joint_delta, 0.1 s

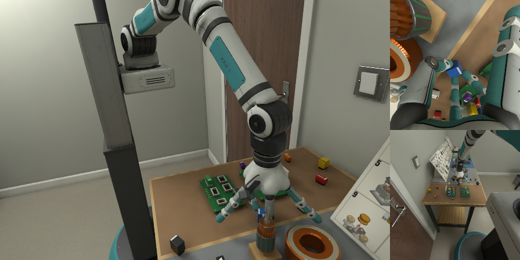R joints 75 66 72 0 43 -140, 231 -618 32, 0 0 -100, 41 91 0, 24, tips 0 -21 147, 111 -36 131, 13 18 147, -10 14 147, -113 -37 129. Torso joints 830. Base. Camera -44 -975 458, 27 87 -40, 94 -33 -8

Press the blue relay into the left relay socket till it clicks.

R499471529500500526496t500500500i502499498m500500500r503495500l500500500 B500500500
